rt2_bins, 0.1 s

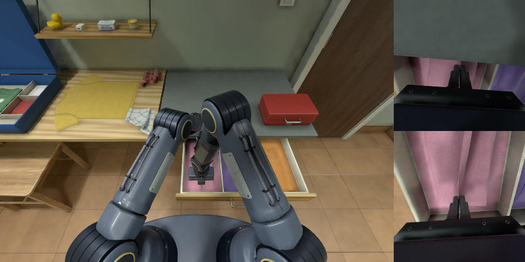R 366 -20 722, 0 0 -100, 0 -100 0, 3. L 558 -54 719, 0 0 -100, 1 -100 0, 2. Base. Head 0 52. Camera 49 0 1536, 61 0 -79, 0 -100 0

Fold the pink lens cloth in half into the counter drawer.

0 128 128 125 128 128 128 255 128 128 125 128 128 128 255 128 128 128 128 128
